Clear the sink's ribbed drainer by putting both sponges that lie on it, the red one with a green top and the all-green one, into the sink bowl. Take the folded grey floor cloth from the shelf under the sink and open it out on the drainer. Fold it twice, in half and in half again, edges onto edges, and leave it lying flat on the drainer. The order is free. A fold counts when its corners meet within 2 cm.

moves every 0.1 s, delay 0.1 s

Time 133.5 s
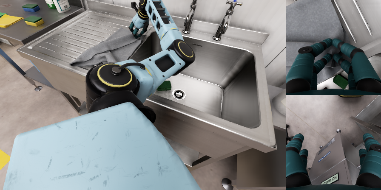C553 R605567204500600500466500594112t519434631i519566631m481566631r481434631e568517138 L490593430471587540580500560000t519504633i519491633m481490633r481507633e527567338

L499476499t500492496i500512495m500512495r500488495
Lt500487493i500519490m500520490r500481490
L499491499t500483491i500524486m500525487r500475486
Li500524486m500525487
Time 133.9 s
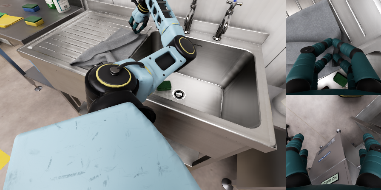C553 R605567204500600500466500594112t519434631i519566631m481566631r481434631e568517137 L490586430470586541580500559000t519503632i519493633m481491633r481506633e527564339

hold
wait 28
L496495501501500500500
L490490505503501501500
L481482511505502502500
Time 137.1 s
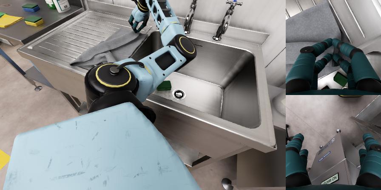C553 R607567207500600500465500594112t519434631i519566631m481566631r481434631e571516140 L490585432470586541580500560000t519503632i519493633m481491633r481506633e528563341

L471474517508503504500
L462468522510504506500
L455466526512505507500
L449466529514506508500
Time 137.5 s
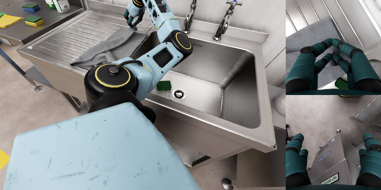C553 R607567207500600500465500594112t519434631i519566631m481566631r481434631e571516140 L481577438467581548582499557000t519503632i519493633m481491633r481506633e523561345

L445467532516506508500
L442472534517507509500
L441479534518507509500
L442490533518507509500
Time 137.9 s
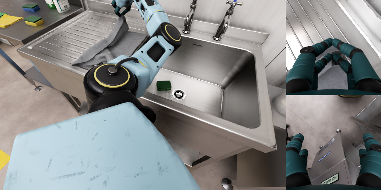C553 R607567207500600500465500594112t519434631i519566631m481566631r481434631e571516140 L465568448465570562586498552000t519503632i519493633m481491633r481506633e514558351

L444500532517507509500
L446510530517506509500
L449517529517506509500
L451522527516506508500
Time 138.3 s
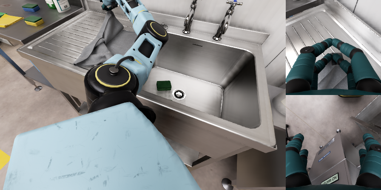C553 R605567204500600500466500594112t519434631i519566631m481566631r481434631e568517137 L448568458464555576590498544000t519503632i519493633m481491633r481506633e502561353

L454522525515506508500
L462518519512504506500
L472513513509503504500
L484507507
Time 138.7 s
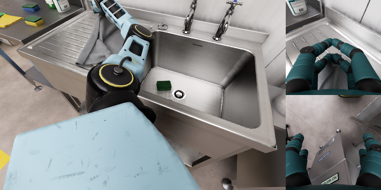C554 R606568204500600500466500594112t519434631i519566631m481566631r481434631e569518137 L433576465465540585592499539000t519503632i519493633m481491633r481506633e491564353

L492503503503501501500
hold
hold
hold
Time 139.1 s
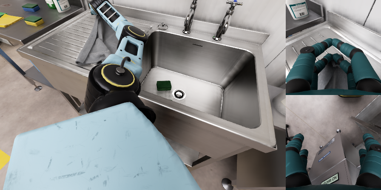C553 R606569207500600500466500594112t519434631i519566631m481566631r481434631e569518140 L431578470465537586593499538000t519503632i519493633m481491633r481506633e489566357

hold
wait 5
L498502500501500500500
L495506502501500501500
L490514505502501502500
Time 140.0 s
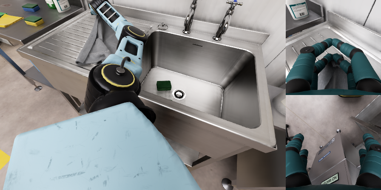C553 R606569207500600500466500594112t519434631i519566631m481566631r481434631e569518140 L430578470465536586593499538000t519503632i519493633m481491633r481506633e488566357

L485521508503501502500
L482527510504502502500
L481529510504501502500
L483526508
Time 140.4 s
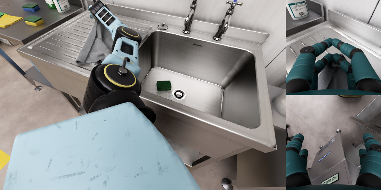C553 R606569207500600500466500594112t519434631i519566631m481566631r481434631e569518140 L426585473466533588593500536000t519503632i519493633m481491633r481506633e480567357

L488520506
L493512503
L497505502501501500500
hold
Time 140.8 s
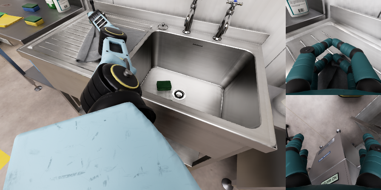C553 R606569207500600500466500594112t519434631i519566631m481566631r481434631e570518140 L422592475465531589593500536000t519503632i519493633m481491633r481506633e469565356

hold
hold
hold
hold
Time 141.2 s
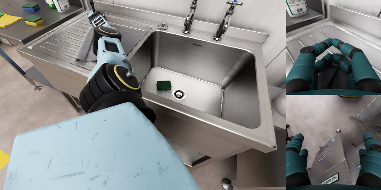C553 R606569207500600500466500594112t519434631i519566631m481566631r481434631e570518140 L422592476466530589593500536000t519503632i519493633m481491633r481506633e467565355

Lt500485492i500523487m500523488r500477487
Lt500495495i500512492m500512492r500489492
Lt500513499i500492498m500493498r500509498
Lt500523499i500480498m500482498r500521498
Lt500522500i500479500m500479499r500523499
Li500485500m500485500r500516500
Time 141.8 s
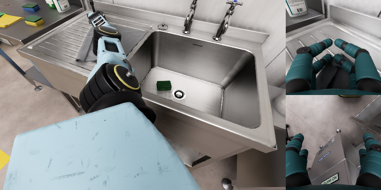C553 R606569207500600500466500594112t519434631i519566631m481566631r481434631e570518140 L422592476466530589593500536020t519519631i519482631m481482631r481517631e467565355

Lm500494500r500507500
hold
hold
L499495497
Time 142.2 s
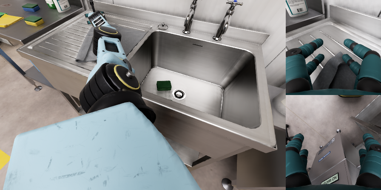C553 R606569207500600500466500594112t519434631i519566631m481566631r481434631e570518140 L422592476466530589593500536039t519528631i519472631m481472631r481528631e467565355

L500488495499500500500e522498505
L501476492e535496506
L503465487499499500500
L503457477498497498500
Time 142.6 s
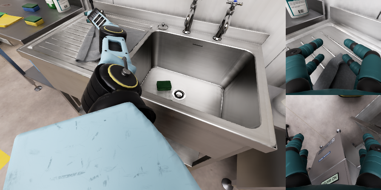C553 R606569207500600500466500594112t519434631i519566631m481566631r481434631e570518140 L422588474466532588593500536040t519528631i519472631m481472631r481528631e476564357

L502454464496494496500
L500460446492488492500
L497468430489483489500e560487495
L495477419486479486500e556482492
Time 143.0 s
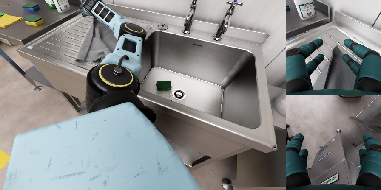C554 R606568204500600500466500594112t519434631i519566631m481566631r481434631e569518137 L423575457461540583590497544040t519528631i519472631m481472631r481528631e494562354

L493483414484477484500e544482492
L492489412483476484500e534485492
L492494412482476484500i500501500r500499500
L492499412483477485500t500496499i500507499m500506499r500493499
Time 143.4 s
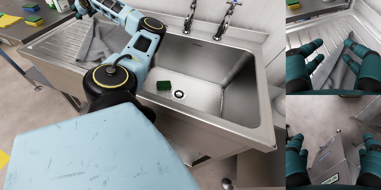C553 R605567204500600500466500594112t519434631i519566631m481566631r481434631e568517138 L421570432452560564576493564040t519528631i519472631m481472631r481528631e507556352

L493503412483478485500t500495500i500505500m500505500r500495500
L494507413484479486500i500504500r500496500
L494511414484480486500t500496501i500504501m500504501r500496501
L494514417485481487500t500496500i500504500m500504500r500496500
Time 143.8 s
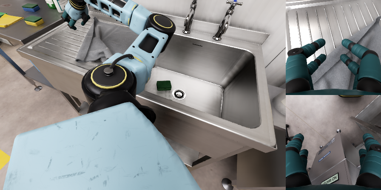C553 R606569207500600500466500594112t519434631i519566631m481566631r481434631e569518140 L419573406450576542559494580029t519523631i519478631m481477631r481522631e512555353

L494514424486482488500t500499500i500502500m500502500r500498500
L495511439488485490500t500494498i500509497m500509497r500491497
L496508456491489492500t500497500i500505499m500505499r500495499
L497505474t500493498i500511497m500511497r500489497
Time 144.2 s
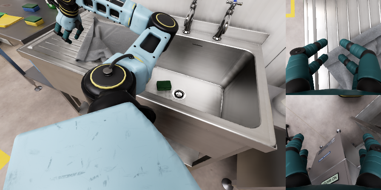C553 R606567204500600500466500594112t519434631i519566631m481566631r481434631e568517138 L418575384454585525546498589017t519518630i519484630m481484630r481516630e513552350

L498503486t500502501i500498501m500498501r500502501
Li500495502m500495502r500505502
Lt500503501m500494502
L499500498499499500500r500504501
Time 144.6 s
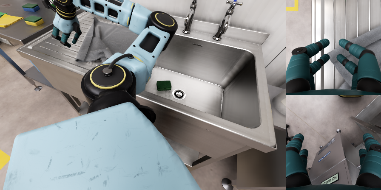C553 R606569207500600500466500594112t519434631i519566631m481566631r481434631e569518140 L417578382455587522543499590020t519519631i519483631m481482631r481517631e512554353

hold
Li500499500
hold
hold
L500502500500498500500
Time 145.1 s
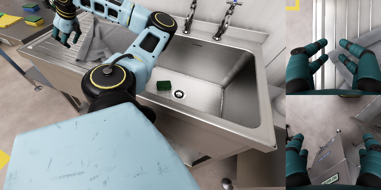C553 R606569207500600500466500594112t519434631i519566631m481566631r481434631e569518140 L417578382455587521542500591021t519519631i519481631m481482631r481519631e512554353

L501506500500495501500
L502514500500489501500
L504520500500484502500
L504525501501479502500
